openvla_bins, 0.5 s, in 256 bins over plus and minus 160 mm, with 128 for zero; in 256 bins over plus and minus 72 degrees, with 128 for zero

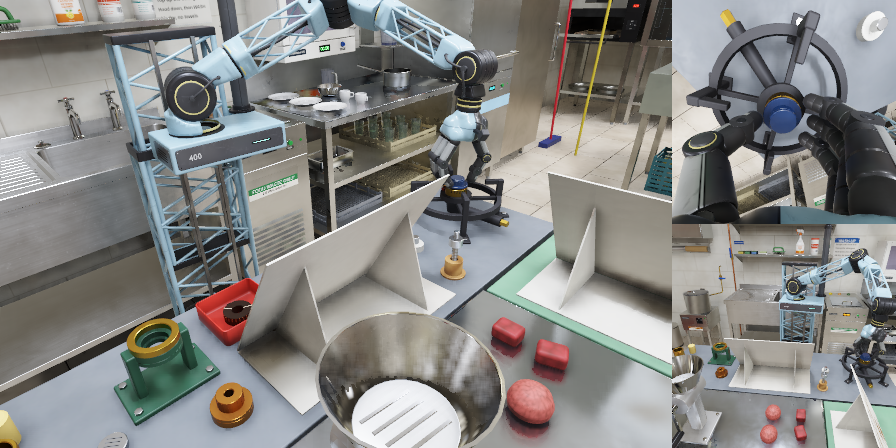R 327 -130 1176, -2 89 46, -99 6 -16, 60, tips 0 -41 176, 30 33 178, 0 42 178, -30 34 178. Camera 587, -5 -88 -48

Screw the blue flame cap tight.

128 127 128 124 53 88 85 128 133 128 128 128 128 128 125 128 128 128 128
